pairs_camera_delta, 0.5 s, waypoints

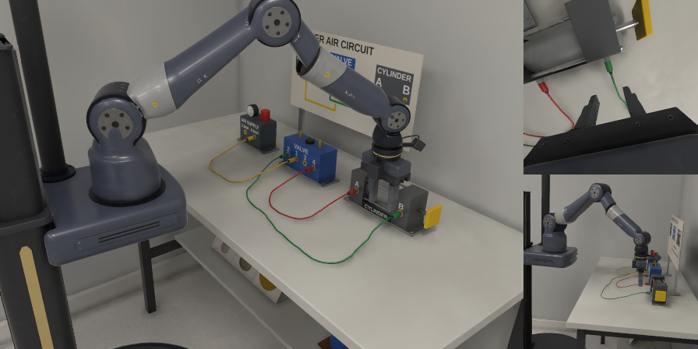R 289 66 1202, 3 89 46, 59 36 -73, 46. Base. Camera 1460, 1 -90 -44

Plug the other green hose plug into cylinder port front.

position x=-88 y=-25 z=-35 rotation rx=+4.8 ry=+2.8 rz=-5.6 grip=+64 | base forward=+0 left=+0 turn_left=+0.0
